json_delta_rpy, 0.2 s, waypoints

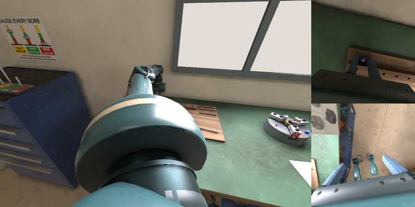R 475 -74 333, 0 0 -100, 0 -100 0, 110. L 187 811 30, 1 1 -100, 91 -40 0, 27. Base. Head 80 34. Camera 45 87 488, 15 82 -56, 98 -18 0

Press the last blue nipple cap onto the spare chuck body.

{"right": {"position": {"x": 0.0, "y": 0.1, "z": 0.0}}, "left": {"position": {"x": 0.1, "y": 0.0, "z": 0.8}, "grip": 0.07}, "base": {"forward": 0.7, "left": -0.3, "turn_left": 0.0}, "head": {"pan": -0.1, "tilt": 0.0}}
